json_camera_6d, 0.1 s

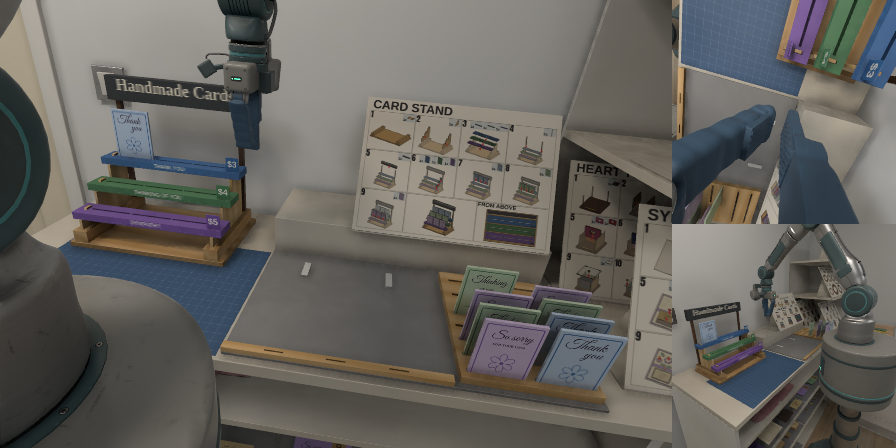R -165 -155 735, -8 88 47, 13 -46 88, 11. Base. Camera 478, 8 -89 -45
{"arm": {"position": [-0.165, -0.155, 0.735], "rotation": [-0.988, -0.133, 0.074, 0.127, -0.458, 0.880], "gripper": 0.011}, "base": [0.000, 0.000, 0.000]}

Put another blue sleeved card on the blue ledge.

{"arm": {"position": [-0.120, -0.132, 0.715], "rotation": [-0.989, -0.125, 0.077, 0.127, -0.464, 0.876], "gripper": 0.011}, "base": [0.000, 0.000, 0.000]}
